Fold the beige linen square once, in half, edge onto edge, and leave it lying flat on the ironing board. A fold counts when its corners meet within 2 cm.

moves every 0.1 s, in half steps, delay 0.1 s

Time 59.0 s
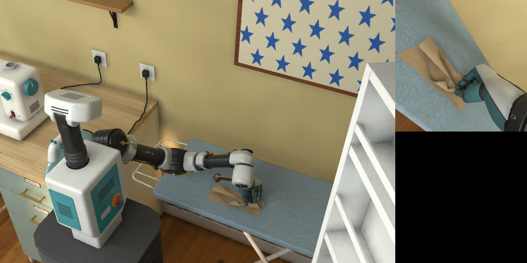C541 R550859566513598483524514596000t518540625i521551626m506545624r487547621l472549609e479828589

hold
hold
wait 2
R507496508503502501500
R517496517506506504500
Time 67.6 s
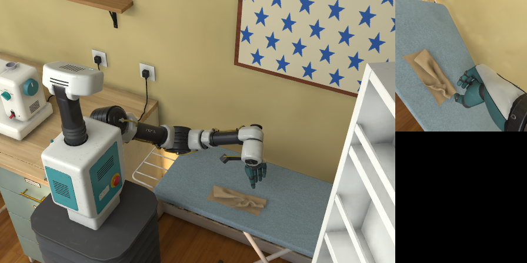C541 R553835568515597479508520598025t514525625i521561625m504567625r487569622l472571609e482801590

Ri500493500m501515503r501515502l502513499
Ri500497500m501515502r500515501l500513498
Rm500515501r499515500l500513497
Rm500515501r499515499l498512497
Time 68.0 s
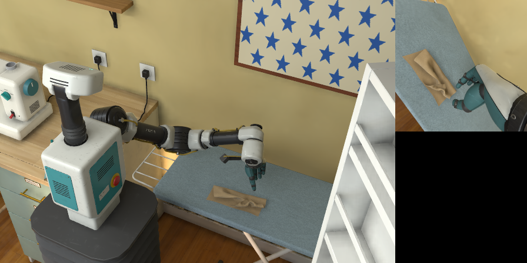C541 R554835568515597479508520598042t513514624i521556625m505586628r488588624l473589608e483801590

Rm500515500r499515498l498512496
Rm500515499r499515497l497512495
Rm500515498r499515496l497511494
Rm500515497r499515495l497511494
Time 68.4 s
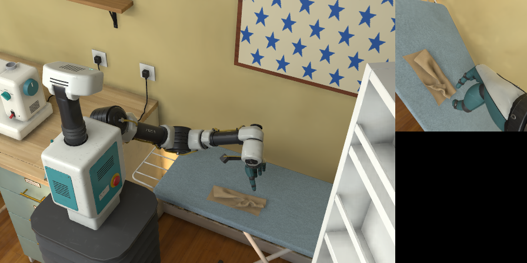C541 R554835568515597479508520598052t513513624i521556625m504605628r487607621l470603602e483801590

Rm500515496r499514494l498508495
Rm500515495r499511495l499506496
R488500502501504502500m500514494r500507497l499503498
R474508510504510505500r500505498l499504497
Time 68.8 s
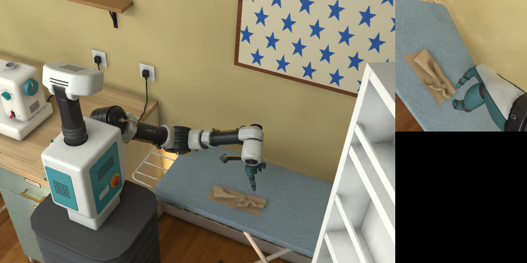C541 R553835568515597479508520598062t513513624i521556625m504624622r486622615l469611598e482801590

R458518519505514509500
R443526524506514510500l500501499
R437534526510514513500
R441544525510512515500
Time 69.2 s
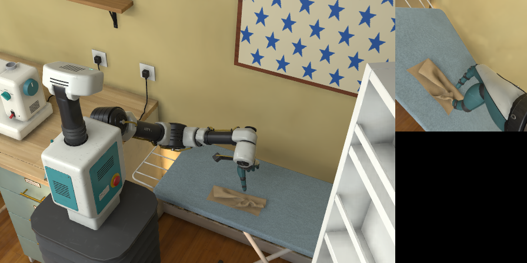C541 R543841573506598483517516597064t513513625i521556625m504628620r486625614l468614596e476802598

R450550521511510517500
R461546515513510516500
R469538510512510515500
R477528507511510513500
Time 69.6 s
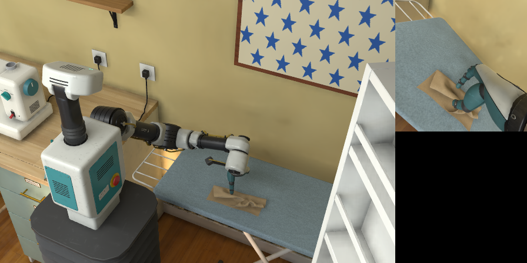C541 R534851577493599492523510597064t513513624i521556625m504628620r486625614l468614595e471806599

R484516504508508510500
hold
hold
hold
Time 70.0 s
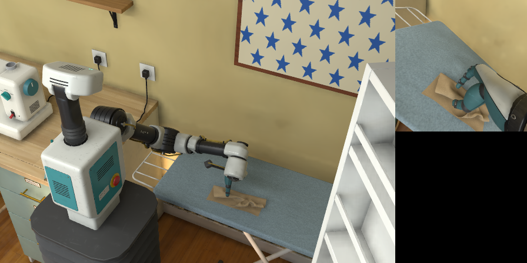C541 R532854578489599495526507596064t513513624i521556625m504628620r486625614l468614595e470808597

hold
hold
R500498500
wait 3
R497502499502498499500
R497516499504494500500
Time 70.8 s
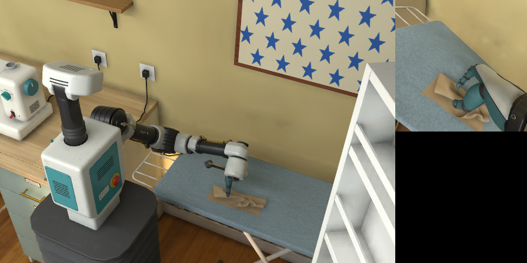C541 R533854578489599496525507596064t513513624i521556625m504628620r486625614l468614595e470808597

R497524499504492500500
R499526498506492500500
R499520498507492497500
R497516497509492496500
